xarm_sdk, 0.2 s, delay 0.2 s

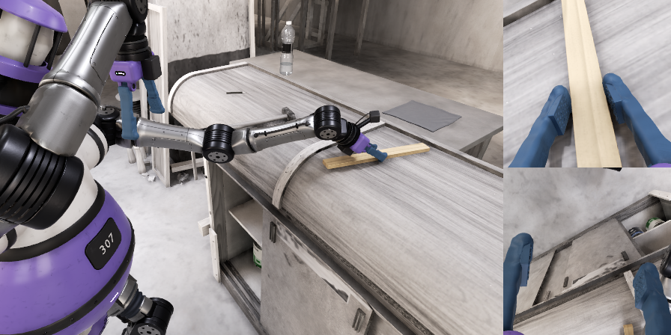R 303 55 817, 0 0 -100, 0 100 0, 100. L 819 389 602, 73 38 -56, 46 -89 0, 33. Camera 617 -469 1091, -16 81 -56, 98 19 0
right.set_servo_cartesian([303.5, 54.7, 816.6, 180.0, 0.0, -180.0])
right.set_gripper_position(850)
left.set_servo_cartesian([819.5, 389.1, 601.7, 179.7, -55.7, 27.8])
left.set_gripper_position(276)

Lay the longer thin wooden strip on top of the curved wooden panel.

right.set_servo_cartesian([303.3, 54.7, 816.7, 180.0, 0.0, -180.0])
left.set_servo_cartesian([819.4, 389.5, 601.2, 179.8, -55.7, 27.8])
left.set_gripper_position(473)
